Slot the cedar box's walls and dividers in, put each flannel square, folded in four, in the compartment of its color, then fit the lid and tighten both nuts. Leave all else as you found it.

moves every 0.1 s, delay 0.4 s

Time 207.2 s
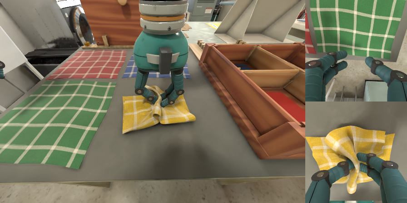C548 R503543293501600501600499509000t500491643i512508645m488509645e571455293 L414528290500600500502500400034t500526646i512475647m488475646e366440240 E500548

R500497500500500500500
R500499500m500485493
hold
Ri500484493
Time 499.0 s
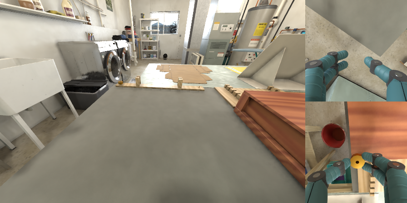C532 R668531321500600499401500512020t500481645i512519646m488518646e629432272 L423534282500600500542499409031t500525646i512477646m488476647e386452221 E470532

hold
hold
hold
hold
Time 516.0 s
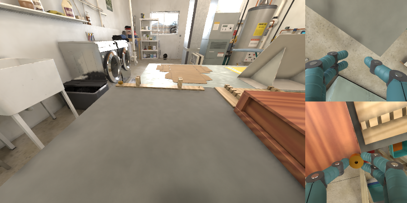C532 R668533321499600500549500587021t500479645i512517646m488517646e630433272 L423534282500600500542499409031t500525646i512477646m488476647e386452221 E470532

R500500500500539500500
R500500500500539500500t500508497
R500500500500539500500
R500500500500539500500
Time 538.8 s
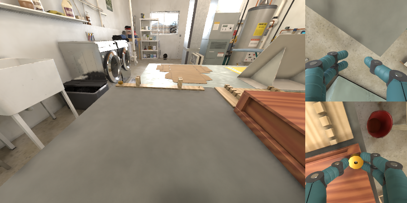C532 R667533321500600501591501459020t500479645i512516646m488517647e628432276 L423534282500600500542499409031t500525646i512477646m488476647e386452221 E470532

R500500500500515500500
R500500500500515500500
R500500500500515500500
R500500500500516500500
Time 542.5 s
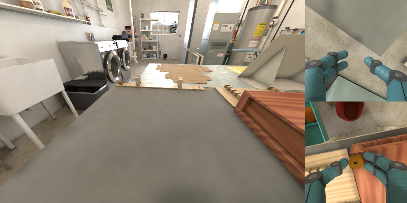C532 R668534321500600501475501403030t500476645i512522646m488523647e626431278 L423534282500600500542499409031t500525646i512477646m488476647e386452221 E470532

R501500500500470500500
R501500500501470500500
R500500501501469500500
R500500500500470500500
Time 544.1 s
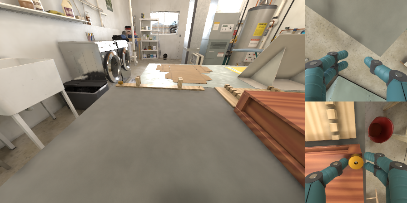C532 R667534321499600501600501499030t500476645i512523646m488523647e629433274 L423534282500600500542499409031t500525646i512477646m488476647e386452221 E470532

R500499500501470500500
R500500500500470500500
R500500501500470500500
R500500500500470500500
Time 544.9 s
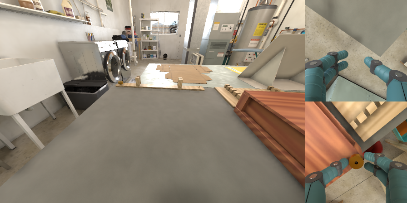C532 R668534321498600500561501579030t500476645i512523646m488523647e630433272 L423534282500600500542499409031t500525646i512477646m488476647e386452221 E470532

hold
hold
hold
hold
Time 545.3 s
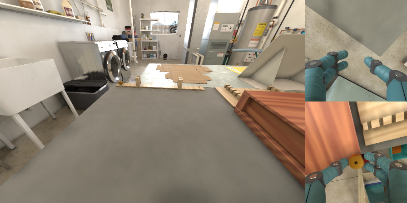C532 R668533321499600500527501596030t500476645i512523646m488523647e631434272 L423534282500600500542499409031t500525646i512477646m488476647e386452221 E470532

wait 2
Rt500504500i500496500m500494499
hold
Rt500504500i500496500m500494500
Rt500499500i500496500m500495500
Ri500496500m500501500
Ri500496501
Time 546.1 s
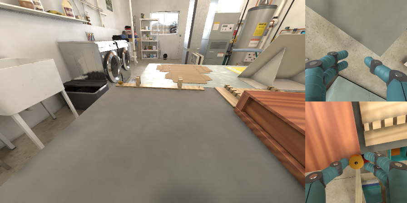C532 R668534321499600499526501597026t500478645i512521646m488521647e631434272 L423534282500600500542499409031t500525646i512477646m488476647e386452221 E470532

Ri500496500
Rt500502499i500499499m500497499
Rt500506498i500497498m500494499
Rm500495499
hold
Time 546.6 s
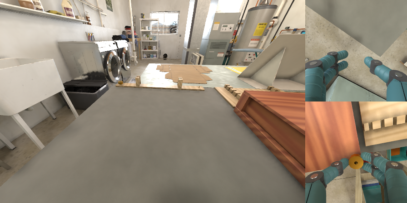C532 R668534321499600500526501597022t500478645i512516647m488518646e631434272 L423534282500600500542499409031t500525646i512477646m488476647e386452221 E470532

Rt500506499i500496499m500495499
Rt500507498i500495498m500494498
hold
Rt500507498i500494498
Rm500493498
hold
R500500500500509500500t500508497
R500500500500525500500
R500500500500536500500i500494498
R500500500500539500500t500508497m500492498
R500500500500539500500t500509497
R500500500500539500500
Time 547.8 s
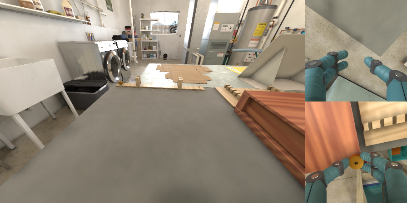C532 R668534321499600500536501593020t500480645i512516646m488517646e630434272 L423534282500600500542499409031t500525646i512477646m488476647e386452221 E470532

R501500500500539500500
R501500500500539500500i500493498m500492497
R500500500499539500500
R500500500499539500500t500510497
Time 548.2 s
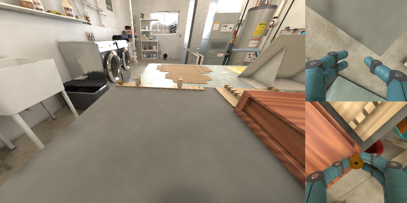C532 R667534321499600500582501557020t500480645i512516646m488517647e629433273 L423534282500600500542499409031t500525646i512477646m488476647e386452221 E470532

R500500500500539500500
R500500499500540500500
R500500499500539500500
R500500500500539500500
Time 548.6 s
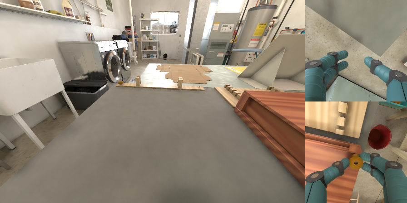C532 R668534321499600500600501501019t500480645i512515646m488517646e629433275 L423534282500600500542499409031t500525646i512477646m488476647e386452221 E470532

R500500500500539500500
R500500500500539500500
R500500499500539500500
R500500499500540501500
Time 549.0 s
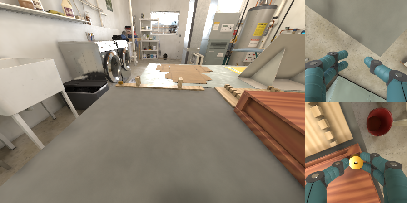C532 R667534321499600501583501445019t500480645i512515646m488517646e628432276 L423534282500600500542499409031t500525646i512477646m488476647e386452221 E470532

R500500500500540501500
R500500500499539500500
R500500500499538500500
R500500500500530500500
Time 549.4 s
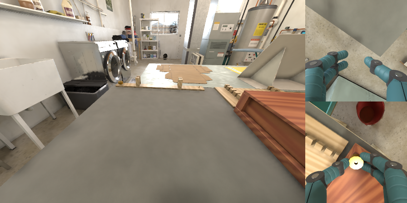C532 R668534322500600501538501407019t500480645i512515646m488517646e627431277 L423534282500600500542499409031t500525646i512477646m488476647e386452221 E470532

R500500499500515500500
hold
R500500500
hold
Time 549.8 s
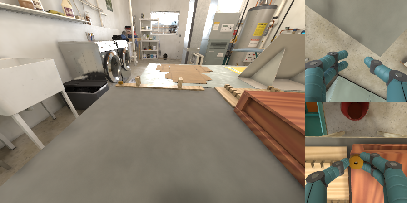C532 R668534322500600501481500402019t500480645i512515646m488517646e626431278 L423534282500600500542499409031t500525646i512477646m488476647e386452221 E470532

R500500500500500500500t500505499i500497499m500496499
Rt500499500i500499500m500499500
Rt500499500i500502500m500501500
Rt500497500i500503500m500503500
Rt500497500i500504500m500504500
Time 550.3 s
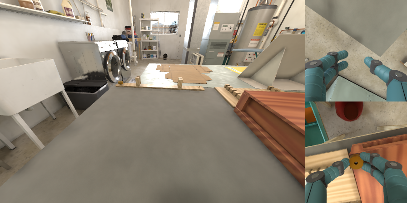C532 R668534321500600501473500404021t500478645i512515646m488518647e626431278 L423534282500600500542499409031t500525646i512477646m488476647e386452221 E470532

hold
Rt500500499i500505500m500503500
Rt500501500
hold
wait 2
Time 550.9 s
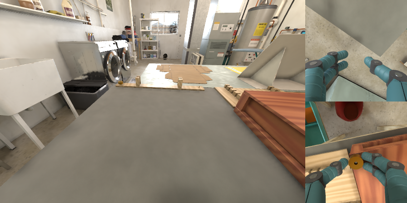C532 R668534321500600501473500404028t500475645i512519646m488521647e626431278 L423534282500600500542499409031t500525646i512477646m488476647e386452221 E470532

R500500500500493500500
R500500500500481500500
R500500500500472500500t500499500
R500500500500470500500
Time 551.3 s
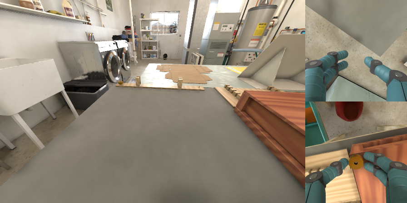C532 R668534322500600501473500404029t500476645i512523646m488523647e626431278 L423534282500600500542499409031t500525646i512477646m488476647e386452221 E470532

R500500500501470500500
R500500500501470500500
R500500500500469500500
R500500500500469500500
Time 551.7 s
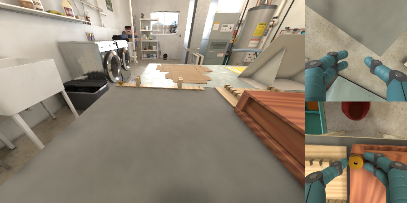C532 R668534322500600500510500400030t500476646i512523646m488523647e626431278 L423534282500600500542499409031t500525646i512477646m488476647e386452221 E470532

R500500500500469500500
R500500500500470500500
R500500500500470500500
R500500500500469500500
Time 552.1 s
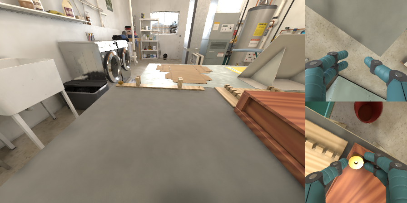C532 R667534321499600501553501415030t500475646i512523646m488523647e627432277 L423534282500600500542499409031t500525646i512477646m488476647e386452221 E470532

R500500500501470500500
R500500500501470500500
R500500500500470500500
R500500500500470500500
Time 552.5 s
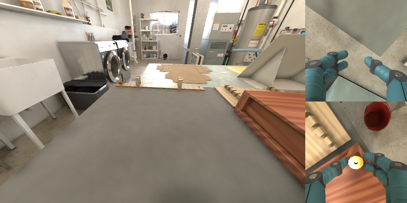C532 R667534321499600500586501449030t500475646i512523646m488523647e628432276 L423534282500600500542499409031t500525646i512477646m488476647e386452221 E470532

R500500500500469500500
R500499500500469500500
R500500500500470500500
R501500500501470500500
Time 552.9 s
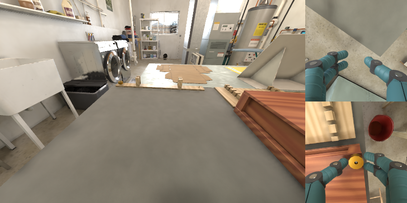C532 R667534321499600501600501492030t500475646i512523646m488523647e629433275 L423534282500600500542499409031t500525646i512477646m488476647e386452221 E470532

R500500500501470500500
R500500500500469500500
R500500500500469500500
R500500501500470500500
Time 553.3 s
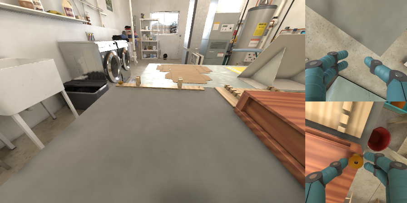C532 R667534321498600500593501538030t500475646i512523646m488523647e629433274 L423534282500600500542499409031t500525646i512477646m488476647e386452221 E470532

R500500500500470500500
R499500500500470500500
R499500500500470500500
R500500500500477500500
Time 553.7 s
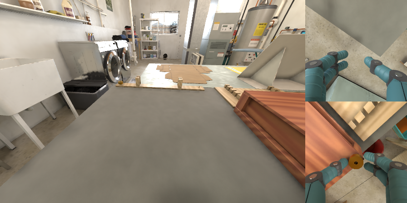C532 R668534321498600500566501575030t500475646i512523646m488523647e630434273 L423534282500600500542499409031t500525646i512477646m488476647e386452221 E470532

R501500500501489500500
hold
R500500499500500500500
hold
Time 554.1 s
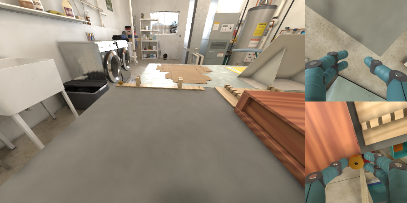C532 R667534321499600499529501596030t500475646i512523646m488523647e630434272 L423534282500600500542499409031t500525646i512477646m488476647e386452221 E470532

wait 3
Rt500505500i500495500m500495500
hold
Rt500505500m500495500
Rt500501500i500495500m500495500
Rm500499500
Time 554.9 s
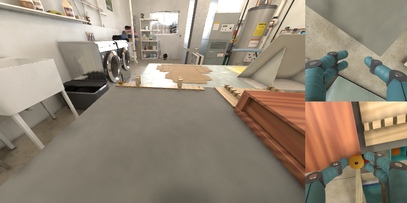C532 R668534321499600500527500596030t500476646i512523646m488523647e631434272 L423534282500600500542499409031t500525646i512477646m488476647e386452221 E470532

Rt500502500i500499500m500498500
R500500500t500506498i500497499m500496498
Rt500510496i500494497m500492497
Rt500512496i500492497m500491497
hold
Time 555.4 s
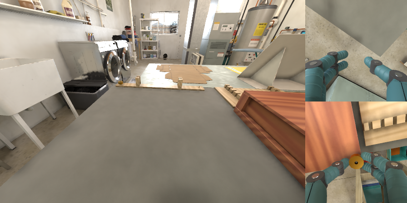C532 R668534321499600500527501596020t500480645i512517646m488518647e631434272 L423534282500600500542499409031t500525646i512477646m488476647e386452221 E470532

hold
Rt500511496
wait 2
R500500500500509500500
R500500500500525500500
R500500501500535500500
R500500501500539500500
R500499501500540500500
R500500500499539500500
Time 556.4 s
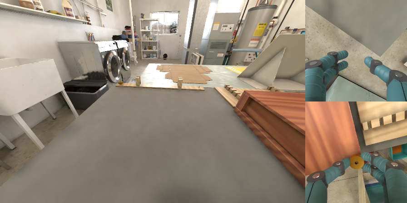C532 R668534321499600500543501590019t500481645i512516646m488517647e630434272 L423534282500600500542500409031t500525646i512477646m488476647e386452221 E470532

R500500500500539500500
R500499500500539500500
R500500500500540500500
R500500500500485500500
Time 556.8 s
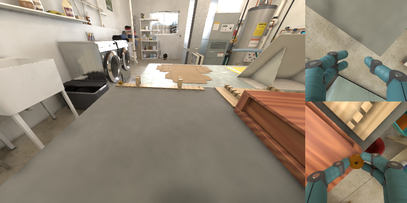C532 R667534321499600500586501551019t500481645i512516646m488517647e629433274 L423534282500600500542500409031t500525646i512477646m488476647e386452221 E470532

hold
hold
hold
hold
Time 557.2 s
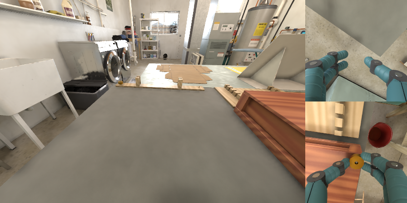C532 R667534321499600501597501525019t500481645i512516646m488517647e629433274 L423534282500600500542499409031t500525646i512477646m488476647e386452221 E470532

Rt500506498i500496499m500496499
Rt500499500i500499500m500499500
Rt500498500i500501500m500501500
Rt500498500i500503500m500503500
Rt500497500i500504500m500504500
hold
Ri500503500m500503500
hold
Ri500502500
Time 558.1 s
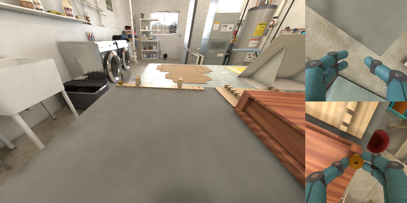C532 R667534321499600501593501536024t500478646i512519647m488519647e629433274 L423534282500600500542499409031t500525646i512477646m488476647e386452221 E470532

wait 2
R500500500500493500500
R500500500500481500500
R500500500500472500500
R501500500500469500500
R501500500500470500500
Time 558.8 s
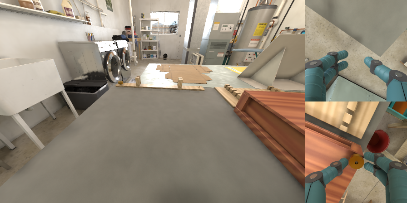C532 R667534321499600501593501537030t500476646i512523647m488523647e629433274 L423534282500600500542499409031t500525646i512477646m488476647e386452221 E470532

R500500501501470500500
R500500500501477500500
R500500500500489500500
hold
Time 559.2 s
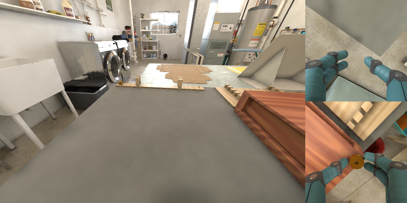C532 R668534321499600500570501571030t500476646i512523647m488523647e630433273 L423534282500600500542499409031t500525646i512477646m488476647e386452221 E470532

R500500500
hold
hold
hold
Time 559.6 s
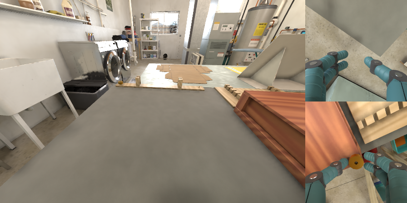C532 R668534321499600500548500588030t500476646i512523647m488523647e630434272 L423534282500600500542499409031t500525646i512477646m488476647e386452221 E470532

hold
Rt500505500i500495500m500494500
hold
Rt500505500i500495500m500494500
Rt500501500i500495500m500494500
Ri500495500m500499500
Rt500504499i500498500m500497499
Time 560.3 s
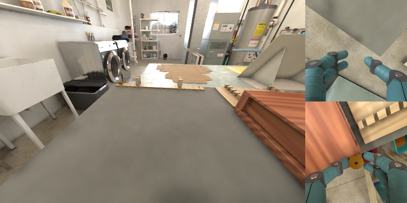C532 R668534321499600500548501588023t500479646i512520647m488519647e630434272 L423534282500600500542499409031t500525646i512477646m488476647e386452221 E470532

Rt500508497i500496498m500494497
Rt500512496i500493497m500491497
Rt500509497i500495498m500493498
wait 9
R500500500500502500500
R500500500500507500500
R500500500500510500500
R500500500500510500500
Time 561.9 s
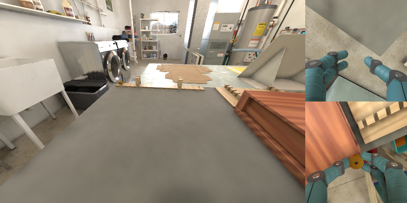C532 R668534321499600500548500587019t500480646i512517647m488516647e630434272 L423534282500600500542499409031t500525646i512477646m488476647e386452221 E470532

R500500500500511500500
R500500500500511500500
R500500500500510500500
R500500500500510500500
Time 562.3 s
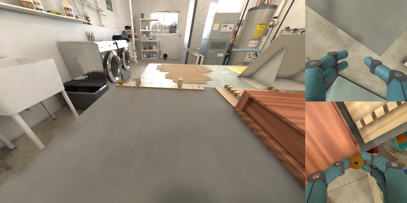C532 R668534321499600500557500582019t500480646i512517647m488516647e630433273 L423534282500600500542499409031t500525646i512477646m488476647e386452221 E470532

R500500500500511500500
R500500500500511500500
R500500500500511500500
R500500500500510500500
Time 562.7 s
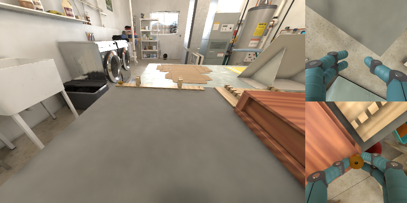C532 R668534321499600501570500572019t500480646i512517647m488516647e630433273 L423534282500600500542499409031t500525646i512477646m488476647e386452221 E470532

R500500500500510500500
R500500500500511500500
R500500500499511500500
R500500500499511500500
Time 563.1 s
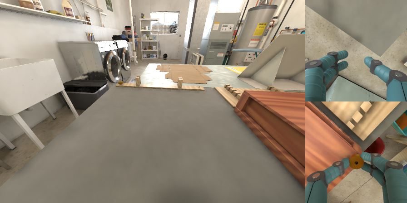C532 R667534321499600501581500559019t500480646i512517647m488516647e629433273 L423534282500600500542499409031t500525646i512477646m488476647e386452221 E470532

R500500500500510500500
R500500500500510500500
R500500500500511500500
R500500500500511500500
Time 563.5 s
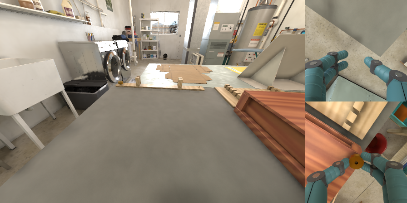C532 R667534321499600500589501545019t500480646i512517647m488516647e629433274 L423534282500600500542499409031t500525646i512477646m488476647e386452221 E470532

R500500500500510500500
R500500500500510500500
R500500500500511500500
R500500500500511501500
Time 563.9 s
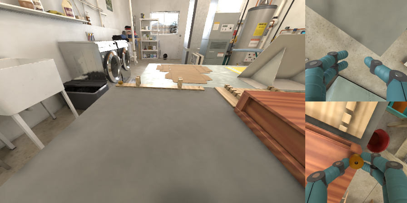C532 R667534321499600500595501530019t500480646i512517647m488516647e629433274 L423534282500600500542499409031t500525646i512477646m488476647e386452221 E470532

R500500500500508501500
R500500500500504500500
hold
hold
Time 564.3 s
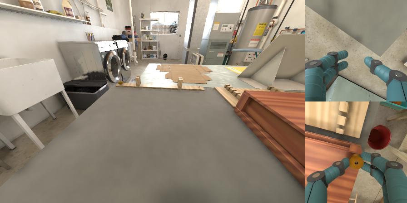C532 R667534321499600501599501514019t500480646i512517647m488516647e629433275 L423534282500600500542499409031t500525646i512477646m488476647e386452221 E470532

R500500500500502500500
R500500500500514500500
R500500500500527500500
R500500500500533500500
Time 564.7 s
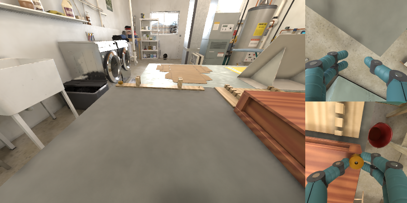C532 R667534321499600501600501509019t500480646i512517647m488516647e629433275 L423534282500600500542499409031t500525646i512477646m488476647e386452221 E470532

R500500500500534500500
R500500500500534500500
R500500500500533500500
R500500500500533500500
